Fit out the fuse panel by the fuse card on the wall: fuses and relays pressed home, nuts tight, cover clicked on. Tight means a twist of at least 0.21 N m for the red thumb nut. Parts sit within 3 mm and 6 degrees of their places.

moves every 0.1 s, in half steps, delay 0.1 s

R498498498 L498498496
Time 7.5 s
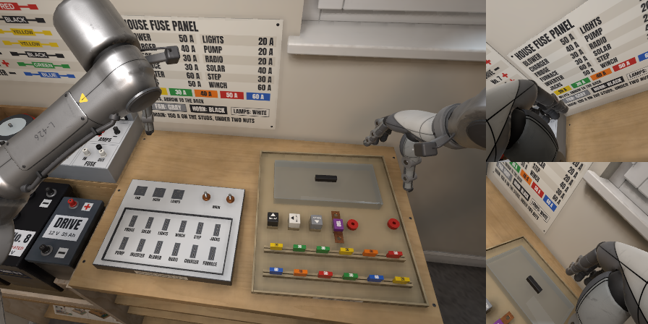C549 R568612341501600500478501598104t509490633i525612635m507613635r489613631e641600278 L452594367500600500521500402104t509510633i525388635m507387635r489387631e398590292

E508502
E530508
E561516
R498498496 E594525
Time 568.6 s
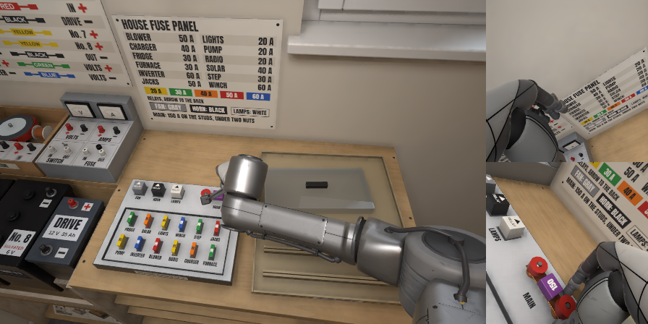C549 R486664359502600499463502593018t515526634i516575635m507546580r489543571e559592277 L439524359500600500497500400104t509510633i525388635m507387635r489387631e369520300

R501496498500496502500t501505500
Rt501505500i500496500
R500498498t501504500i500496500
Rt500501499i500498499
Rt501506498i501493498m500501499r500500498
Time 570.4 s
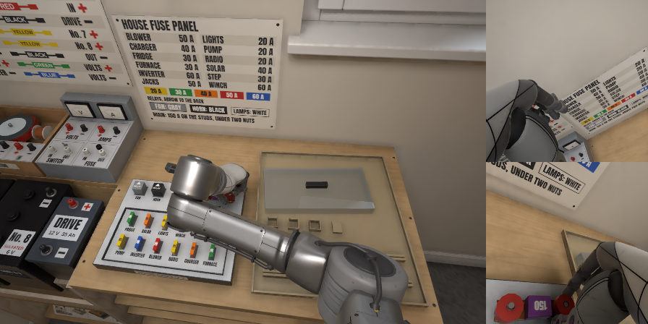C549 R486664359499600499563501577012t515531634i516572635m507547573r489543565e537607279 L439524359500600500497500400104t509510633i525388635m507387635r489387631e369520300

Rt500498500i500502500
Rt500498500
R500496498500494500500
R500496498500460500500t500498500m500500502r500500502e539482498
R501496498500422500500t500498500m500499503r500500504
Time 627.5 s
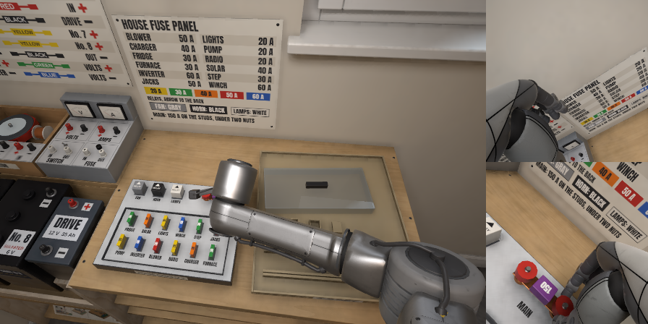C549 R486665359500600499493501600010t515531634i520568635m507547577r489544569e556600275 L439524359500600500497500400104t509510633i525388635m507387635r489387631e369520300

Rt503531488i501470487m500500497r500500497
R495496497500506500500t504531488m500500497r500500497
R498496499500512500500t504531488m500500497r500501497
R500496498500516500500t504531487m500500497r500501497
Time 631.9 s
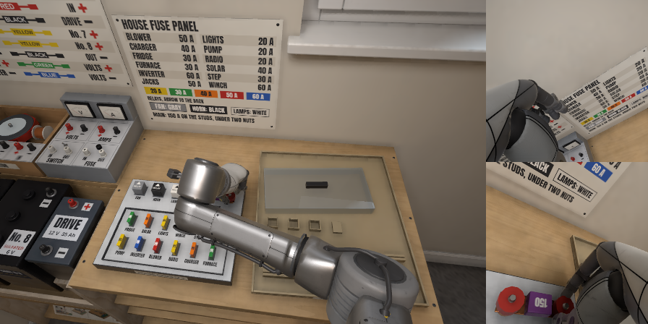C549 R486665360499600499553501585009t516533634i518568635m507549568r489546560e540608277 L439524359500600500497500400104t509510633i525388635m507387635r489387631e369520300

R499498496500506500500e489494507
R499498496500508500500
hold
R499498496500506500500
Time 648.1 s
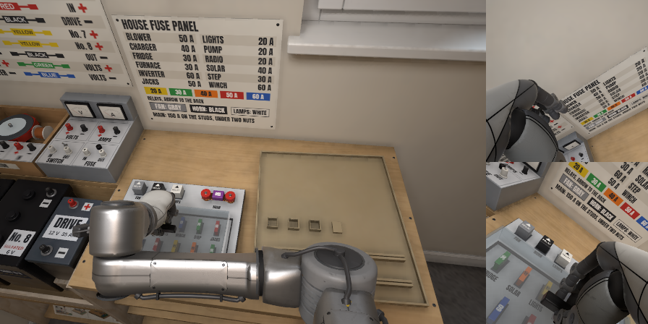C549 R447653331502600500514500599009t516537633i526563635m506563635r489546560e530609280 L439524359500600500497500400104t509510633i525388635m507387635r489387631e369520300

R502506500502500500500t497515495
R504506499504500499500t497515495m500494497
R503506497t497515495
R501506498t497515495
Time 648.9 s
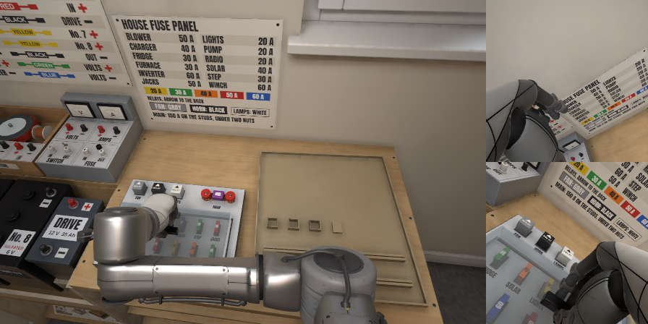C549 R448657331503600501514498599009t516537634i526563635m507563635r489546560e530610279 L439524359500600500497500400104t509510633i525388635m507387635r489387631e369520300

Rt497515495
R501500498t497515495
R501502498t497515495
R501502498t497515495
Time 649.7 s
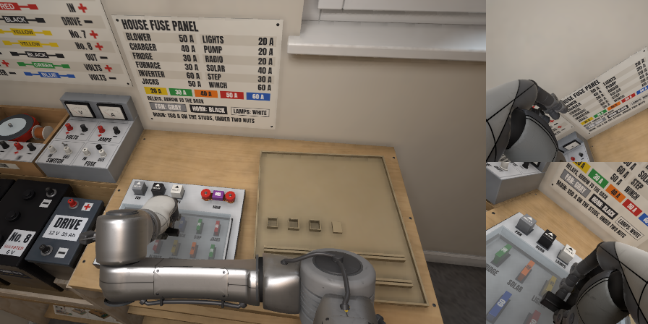C549 R448658332502600501514498599009t516537634i526563635m507563635r489546560e530610279 L439524359500600500497500400104t509510633i525388635m507387635r489387631e369520300

R500500498t497515495
R500502498t497515495
R501502498t497515495
R501496498t497516495
Rt496515495
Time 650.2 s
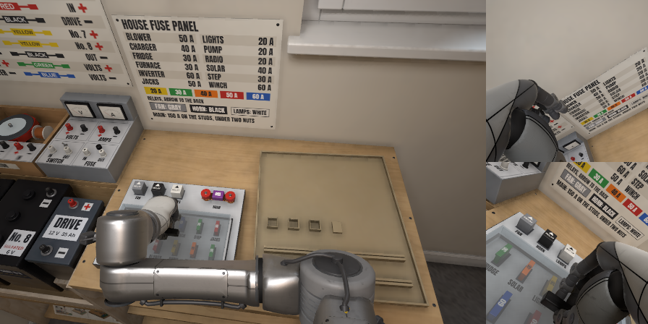C549 R448659332502600502514498599009t516537633i526563635m507563634r489546560e529611279 L439524359500600500497500400104t509510633i525388635m507387635r489387631e369520300

Rt496515495
Rt496515495
Rt496515495
Rt496515495
Rt497518494i499492497m500493497
R500500498t497520493i498490497m500492497
R500502498t497521492
R501504498t497521492m499491496
R501506498t497520492
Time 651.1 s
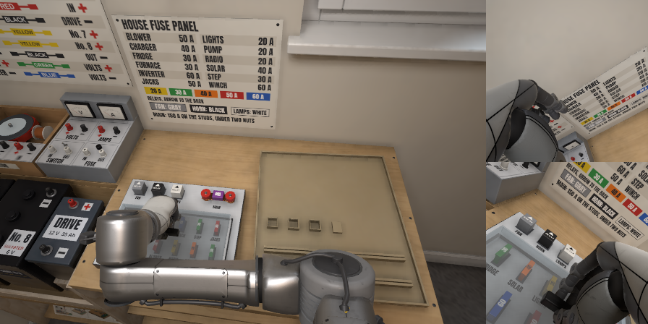C549 R448659332502600502514498599009t517538634i526563635m507563635r489546560e529611279 L439524359500600500497500400104t509510633i525388635m507387635r489387631e369520300

R500506498t497520493
R500506498t497520492
R500508498t497520492
R501510496t497521492
R501512496t497521492
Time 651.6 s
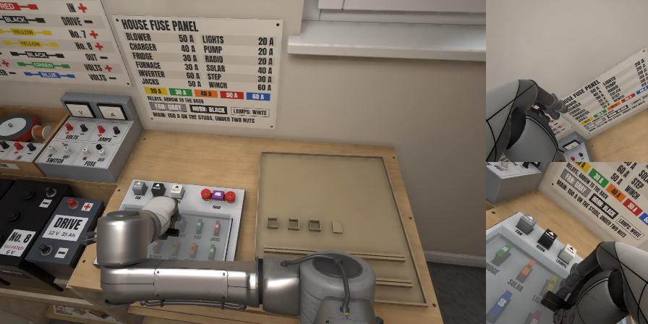C549 R448659332502600502514498599008t517538633i525562635m506563634r489546560e529611278 L439524359500600500497500400104t509510633i525388635m507387635r489387631e369520300

R499514496t497520493
R499516496t497520493
Rt497520493
R501518498t502521493i498489496
R501520498t502521493
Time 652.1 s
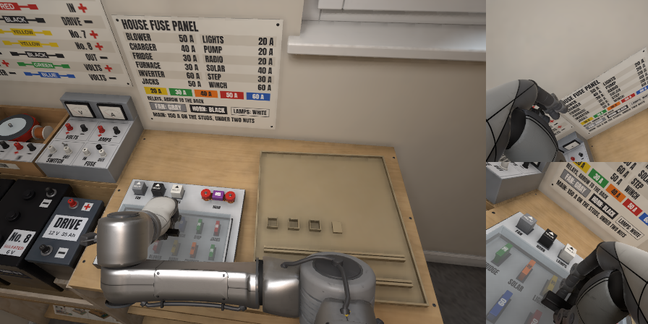C549 R448659332502600502514498599008t517538633i525562635m506563634r489546560e529611278 L439524359500600500497500400104t509510633i525388635m507387635r489387631e369520300

Rt502521492
R500498500500500500500t502521492
R500498498t502521492
Rt502521493
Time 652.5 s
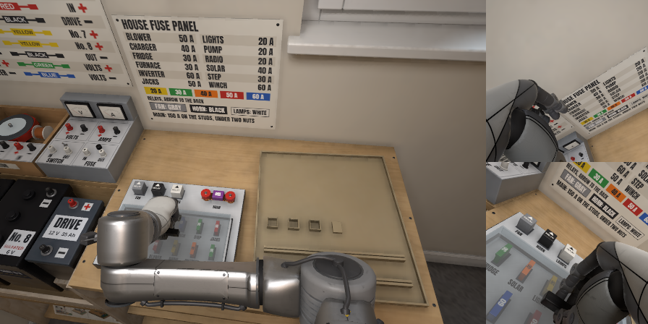C549 R448659332502600502514498599009t516537634i525562635m506563634r489546560e529611278 L439524359500600500497500400104t509510633i525388635m507387635r489387631e369520300

Rt502522492
Rt502522492
Rt502522492
R500500498500500498500t502521492
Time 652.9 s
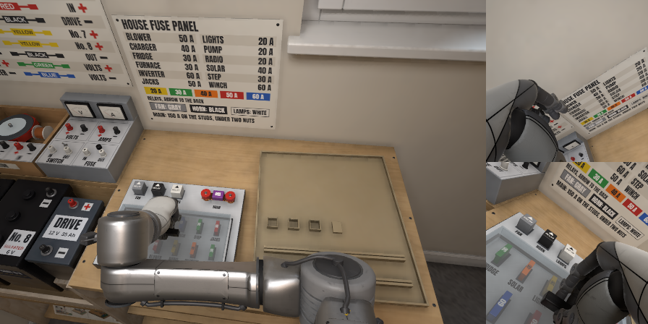C549 R448659332502600502514498599008t516538634i525562635m506563635r489546560e529611278 L439524359500600500497500400104t509510633i525388635m507387635r489387631e369520300

R499500496t502520493i498490496
R499498496t502520493m500492496
R501496496t502519493
R501494496t502519493i499490496
Rt502518493
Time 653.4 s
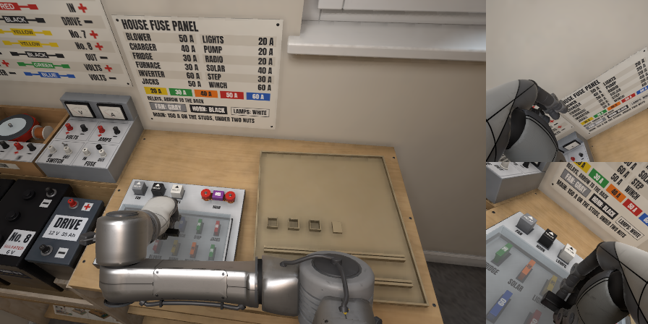C549 R448659331503600502514498599009t517538634i525563635m507563635r489546560e529611278 L439524359500600500497500400104t509510633i525388635m507387635r489387631e369520300

R500494498t502518494
Rt502518494
Rt502518494
Rt502518494
Rt502518494
R501496498t501514495i498492497m499493497
Rt500505498i499497499m500498499
Rt500499500i500501500m500501500
hold
R501494496i500501500m500501500
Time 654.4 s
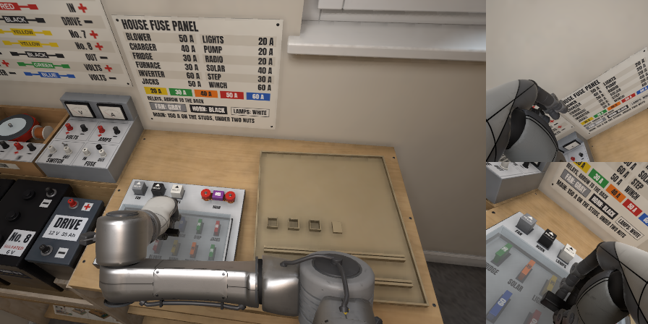C549 R448659331503600502514498599011t516537634i526564636m507564635r489546560e529611278 L439524359500600500497500400104t509510633i525388635m507387635r489387631e369520300

R501490498t500499500
R501484498t500497500i500502500m500503500
R500476498t499493500i500507500m500506500r500499503
R500470498t499492500i500509500m500509500r500498506
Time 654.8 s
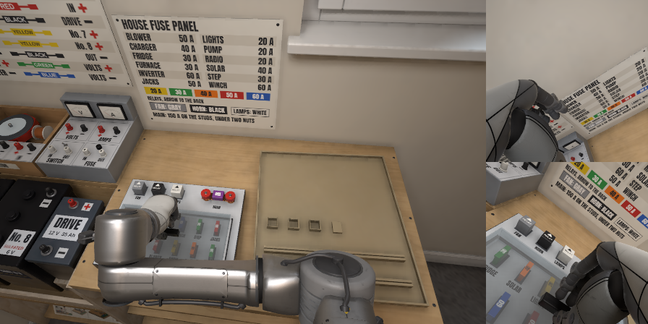C549 R448657331503600502514498599014t516535634i526565636m507566635r489546560e529611278 L439524359500600500497500400104t509510633i525388635m507387635r489387631e369520300

R499466496r500497507
R499468496r500498507
R500480498t500498500r500499505
hold
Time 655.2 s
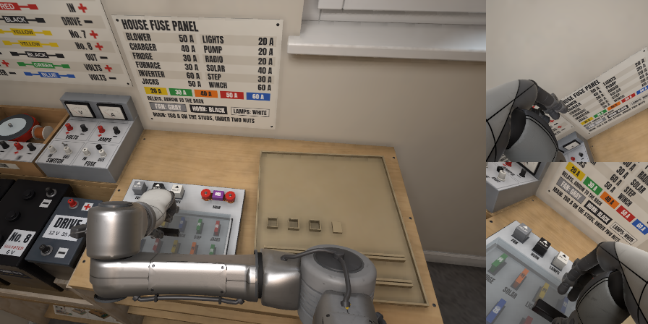C549 R448651331503600502514498599030t515528634i526574636m507575635r489543568e529609280 L439524359500600500497500400104t509510633i525388635m507387635r489387631e369520300

hold
R501498498r500500501
R501496498t500498500i500502500m500501500
R508490498m500502500e508490506
R514482497498500500500
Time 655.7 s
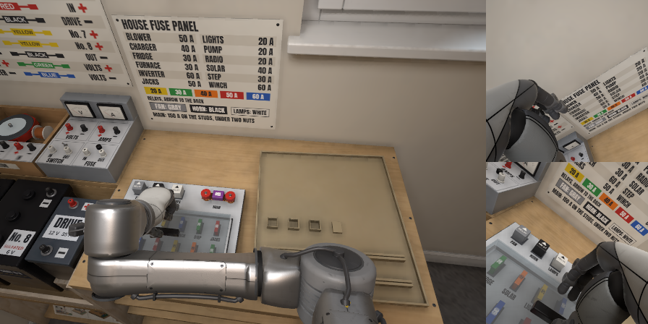C549 R448650331503600502514498599032t515526634i526575636m507575635r489543571e529609280 L439524359500600500497500400104t509510633i525388635m507387635r489387631e369520300

R526470496497500503500t499496500i500504500m500504500
R534460496497500503500t500498500i500502500m500501500
R544458495t499496500i500504500m500504500
R548460494498498500500t500499500i500501500m500501500
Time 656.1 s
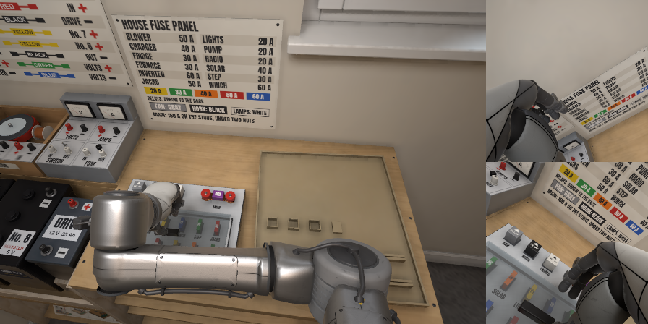C549 R453644331501600500514500599039t514523634i526578636m507578635r489543571e534606281 L439524359500600500497500400104t509510633i525388635m507387635r489387631e369520300

R554468493t499496500i500504500m500505500e550480494
R556474494t500499500i500501500m500501500
R558476492t499496500i500504500m500504500
R562478491t500499500i500501500m500501500
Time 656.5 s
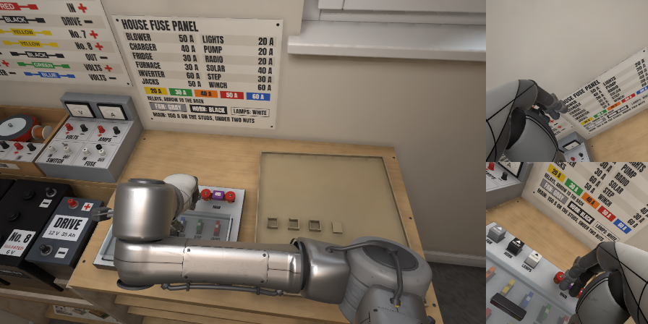C549 R464637330501600500513500599045t514520634i526582636m507582635r489543571e545603279 L439524359500600500497500400104t509510633i525388635m507387635r489387631e369520300

R564478492t499496500i500504500m500504500e557480481
R566478494t500499500i500501500m500501500
R568478491t499496500i500504500m500504500
R569480489t500499500i500501500m500501500
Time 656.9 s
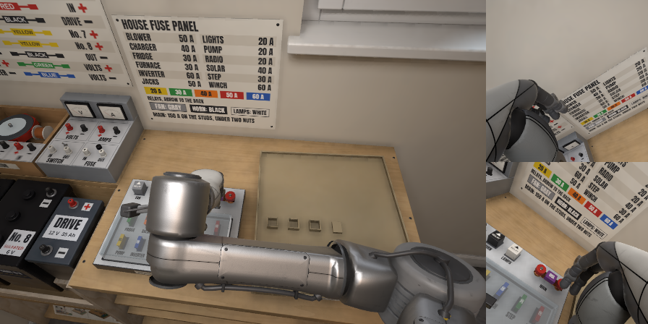C549 R477633329501600500513500599051t513517634i526585636m507585635r489543571e557599274 L439524359500600500497500400104t509510633i525388635m507387635r489387631e369520300

R572482492t499496500i500504500m500504500e564474467
R577484493t500499500i500501500m500501500
R580486492t499496500i500504500m500504500
R582484492t500499500i500501500m500501500
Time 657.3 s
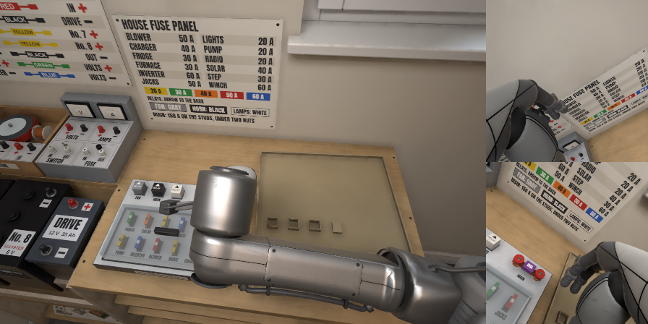C549 R493629327501600499513500599057t513514634i526588636m507588635r489543571e571595267 L439524359500600500497500400104t509510633i525388635m507387635r489387631e369520300

R584488491t499496500i500504500m500504500e565462448
R586490491t500499500i500501500m500501500
R591492491t499495500i500504500m500504500
R595494491t500498500i500501500m500501500
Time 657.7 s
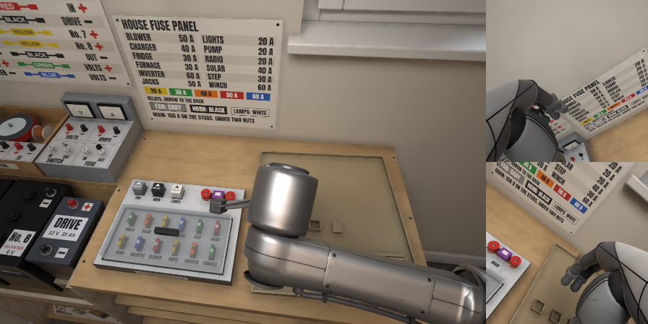C549 R511627325501600499513501599063t512512634i526591636m507591635r489543571e585587255 L439524359500600500497500400104t509510633i525388635m507387635r489387631e369520300

R592494489t499495500i500504500m499504500
R586496491500502500500t500498500i500502500m499502500
R566496494t499495500i500505500m500505500e530460455
R542498496t499493500i500507500m500507500
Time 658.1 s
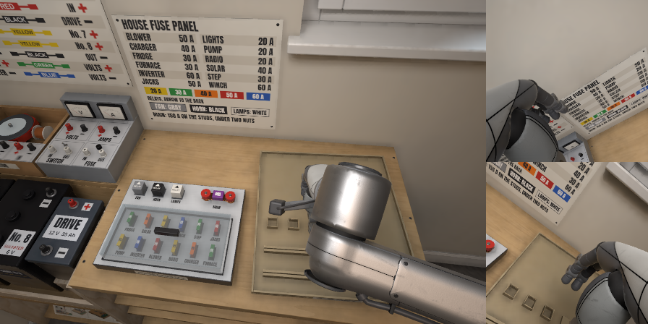C549 R531626324501600499513501599070t512508634i526594636m507594635r489543571e596578240 L440524359500600500497500400104t509510633i525388635m507387635r489387631e369520300

R518498498t499491500i500510500m500510500
Rt498490500i500511500m500511500
Rt498490499m500511500
Rt499492499i500507499m500508500
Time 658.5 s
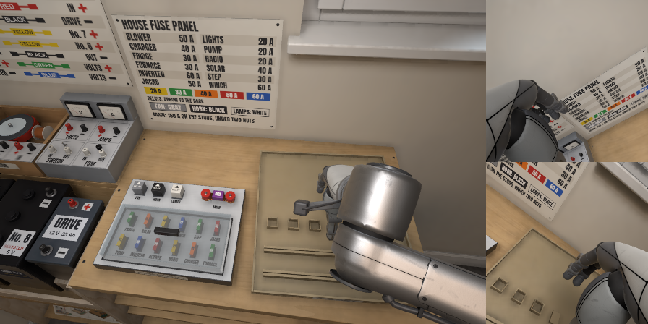C549 R537626323501600499514501599090t510498634i526605636m507604635r489543571e599574236 L439524359500600500497500400104t509510633i525388635m507387635r489387631e369520300

Ri500505499
hold
hold
hold
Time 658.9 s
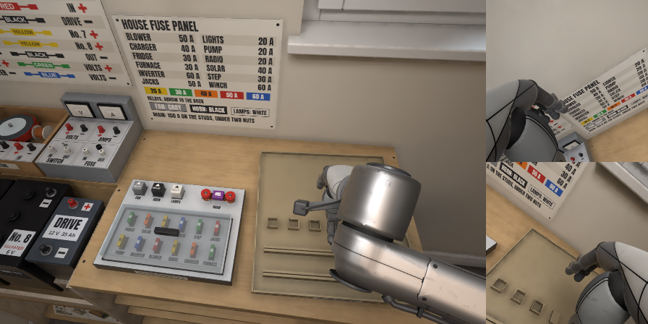C549 R537626323501600499514501599104t509490633i526613635m507612635r489543571e599574236 L440524359500600500497500400104t509510633i525388635m507387635r489387631e369520300

hold
hold
hold
hold
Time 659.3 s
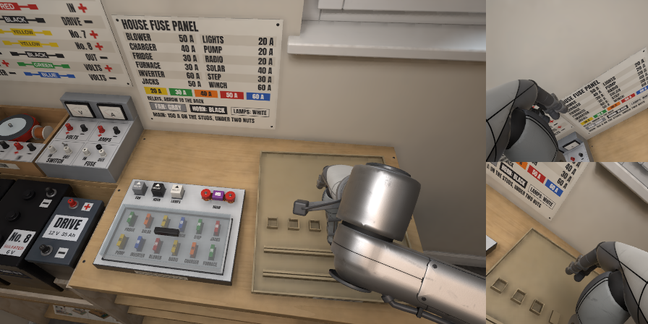C549 R537626323501600499514501599104t509490633i526613635m507612635r489543571e599574236 L439524359500600500497500400104t509510633i525388635m507387635r489387631e369520300

hold
hold
hold
hold
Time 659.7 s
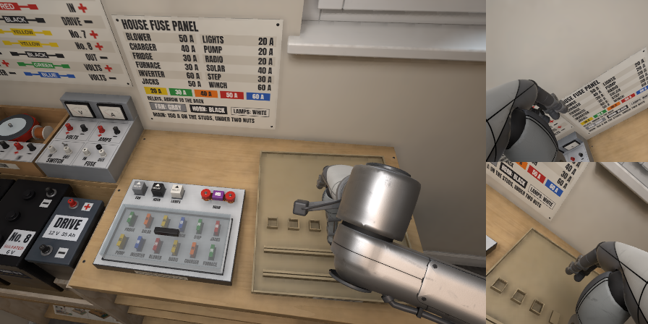C549 R537626323501600499514501599104t509490633i526613635m507612635r489543571e599574236 L440524359500600500497500400104t509510633i525388635m507387635r489387631e369520300

done
